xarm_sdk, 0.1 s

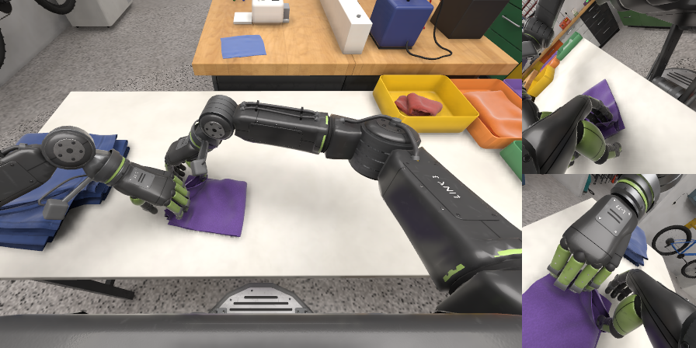R 415 184 33, 0 0 -100, 12 99 0, 42, tips 15 18 124, 21 76 125, 4 75 125, -12 76 121, -28 78 110. L 318 224 33, 1 3 -100, 11 99 3, 45, tips 15 -17 124, 21 -77 125, 4 -77 125, -12 -77 121, -27 -79 109. Base. Head 0 55. Camera 94 3 509, 57 0 -82, 0 -100 0
right.set_servo_cartesian([415.0, 183.6, 32.9, -179.8, 0.0, 173.3])
right.set_gripper_position(370)
right.move_thumb(14.9, 18.5, 124.0)
right.move_index(21.2, 75.6, 125.2)
right.move_middle(3.9, 75.0, 125.4)
right.move_ring(-12.5, 75.8, 121.5)
right.move_little(-27.7, 78.2, 109.8)
left.set_servo_cartesian([317.8, 223.9, 32.6, 178.2, 0.3, 173.9])
left.set_gripper_position(399)
left.move_thumb(14.8, -17.0, 124.2)
left.move_index(21.0, -77.1, 125.4)
left.move_middle(4.1, -77.0, 125.2)
left.move_ring(-12.2, -77.3, 121.3)
left.move_little(-27.4, -79.4, 109.2)
base.move(0.0, 0.0, 0.0)
head.move(-0.1, 55.1)

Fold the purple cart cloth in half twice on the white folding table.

right.set_servo_cartesian([414.7, 184.4, 33.4, -179.8, 0.0, 173.3])
right.set_gripper_position(447)
right.move_thumb(14.9, 13.8, 124.0)
right.move_index(21.2, 79.6, 125.3)
right.move_middle(3.9, 79.1, 125.4)
right.move_ring(-12.6, 79.4, 121.5)
right.move_little(-27.3, 81.8, 109.6)
left.set_servo_cartesian([318.0, 224.7, 32.5, 178.1, 0.1, 173.9])
left.set_gripper_position(445)
left.move_thumb(14.9, -14.0, 124.2)
left.move_index(21.0, -79.4, 125.4)
left.move_middle(4.1, -79.2, 125.2)
left.move_ring(-12.2, -79.5, 121.2)
left.move_little(-27.7, -81.6, 109.2)
base.move(-0.1, 0.0, 0.0)
